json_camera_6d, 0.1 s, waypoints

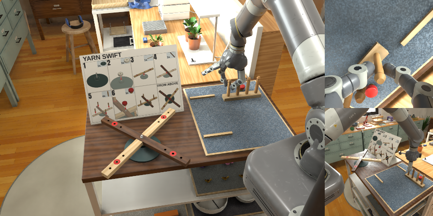R 305 -111 1357, -2 74 67, -73 -47 50, 11, tips 0 -19 176, 30 124 157, 0 16 179, -30 125 157. Base. Camera 885, -4 -77 -64
{"arm": {"position": [0.305, -0.111, 1.357], "rotation": [-0.683, 0.482, -0.549, -0.730, -0.468, 0.498], "gripper": 0.011, "thumb": [0.000, -0.019, 0.176], "index": [0.030, 0.124, 0.157], "middle": [0.000, 0.016, 0.179], "ring": [-0.030, 0.125, 0.157]}, "base": [0.000, 0.000, 0.000]}

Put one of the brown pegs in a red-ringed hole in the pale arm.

{"arm": {"position": [0.305, -0.111, 1.357], "rotation": [-0.683, 0.482, -0.549, -0.730, -0.467, 0.499], "gripper": 0.000, "thumb": [0.000, -0.011, 0.172], "index": [0.030, 0.118, 0.163], "middle": [0.000, 0.002, 0.172], "ring": [-0.030, 0.118, 0.162]}, "base": [0.001, 0.000, 0.000]}
